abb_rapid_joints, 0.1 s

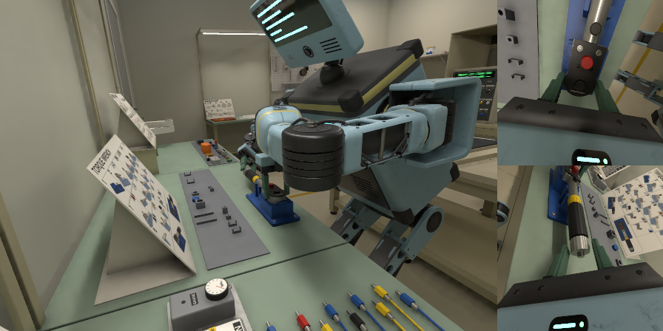R joints 117 108 -119 139 -31 25 -148, 325 -267 55, 42 82 -39, 68 0 73, 43. L joints 119 15 -87 125 88 -94 20, 330 11 71, 0 0 -100, -100 0 0, 56. Torso joints 330. Base. Camera 631 651 368, -31 -91 -28, -94 34 -6
T_ROB_R: MoveAbsJ [116.6,108.0,-119.2,138.7,-31.2,24.8,-148.5], vmax, fine, tool0;
T_ROB_R: g_MoveTo 42.7;
T_ROB_L: MoveAbsJ [118.9,14.9,-87.1,125.0,88.4,-93.8,19.7], vmax, fine, tool0;
T_ROB_L: g_MoveTo 55.8;
Set_torso [330.2];
Set_base [0.0,0.0,0.0];

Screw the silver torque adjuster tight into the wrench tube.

T_ROB_R: MoveAbsJ [116.6,108.1,-119.2,138.7,-31.2,24.7,-148.5], vmax, fine, tool0;
T_ROB_R: g_MoveTo 37.7;
T_ROB_L: g_MoveTo 45.8;
Set_base [0.0,-0.1,0.0];
